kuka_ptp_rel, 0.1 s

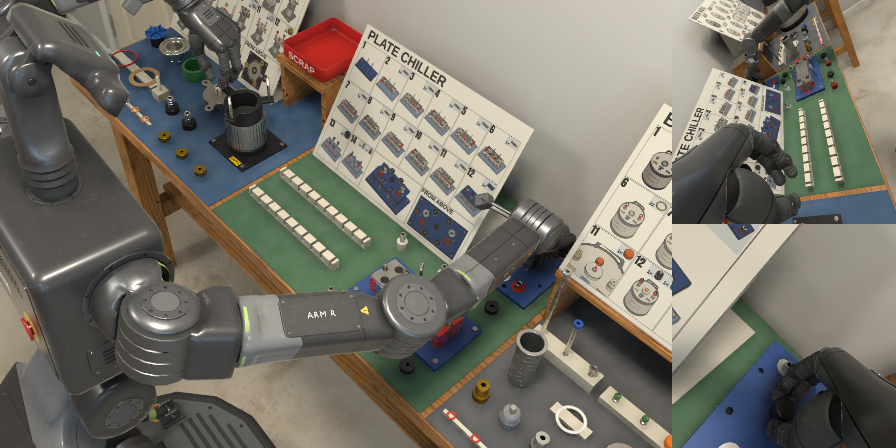R joints 76 24 -68 34 73 -48 -7, 724 -278 22, -1 0 -100, 97 22 0, 13, tips 15 30 124, 24 59 125, 6 58 125, -10 41 60, -21 40 54. L joints 93 73 -67 112 115 -77 -26, 402 265 264, 0 0 -100, -39 92 0, 14, tips 15 -32 124, 24 -61 126, 6 -61 125, -10 -40 66, -22 -40 59. Torso joints 252. Base. Camera -105 -747 1103, 41 53 -75, 79 -61 0

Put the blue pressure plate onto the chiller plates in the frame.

R: PTP_REL {A1 0.04, A2 0.06, A3 0.00, A4 0.10, A5 -0.02, A6 -0.08, A7 0.06}
R: GRIP(0.0)
R: SET_ring({ring_x 0.2, ring_y 0.4, ring_z -1.2})
